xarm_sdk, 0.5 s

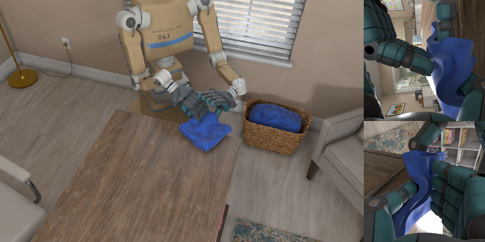R 646 -101 838, 75 41 -53, 46 26 85, 26, tips 0 -28 180, 43 24 183, 14 24 183, -14 24 183, -43 24 183. L 680 -71 852, 30 -95 -11, 0 11 -99, 146, tips 0 55 180, 43 -116 172, 14 -116 172, -14 -116 172, -43 -116 172. Camera 1728 -751 2145, -61 31 -73, 45 89 0
right.set_servo_cartesian([645.5, -100.8, 837.9, 121.8, 0.5, 119.1])
right.set_gripper_position(141)
right.move_thumb(0.0, -28.2, 179.7)
right.move_index(42.7, 23.6, 183.0)
right.move_middle(14.2, 23.6, 183.0)
right.move_ring(-14.2, 23.6, 183.0)
right.move_little(-42.7, 23.6, 183.0)
left.set_servo_cartesian([679.7, -70.5, 851.7, -96.1, 2.0, -162.5])
left.set_gripper_position(791)
left.move_thumb(0.0, 55.4, 180.5)
left.move_index(42.7, -116.0, 171.5)
left.move_middle(14.2, -116.0, 171.5)
left.move_ring(-14.2, -116.0, 171.5)
left.move_little(-42.7, -116.0, 171.5)

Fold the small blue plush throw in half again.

right.set_servo_cartesian([641.9, -103.3, 831.9, 121.8, 0.6, 119.1])
right.set_gripper_position(54)
right.move_thumb(0.0, -21.4, 180.3)
right.move_index(42.7, 15.4, 183.8)
right.move_middle(14.2, 15.4, 183.8)
right.move_ring(-14.2, 15.4, 183.8)
right.move_little(-42.7, 15.4, 183.8)
left.set_servo_cartesian([679.8, -70.7, 851.6, -96.2, 2.0, -162.5])
left.move_thumb(0.0, 56.0, 180.4)
left.move_index(42.7, -116.0, 171.9)
left.move_middle(14.2, -116.0, 171.9)
left.move_ring(-14.2, -116.0, 171.9)
left.move_little(-42.7, -116.0, 171.9)
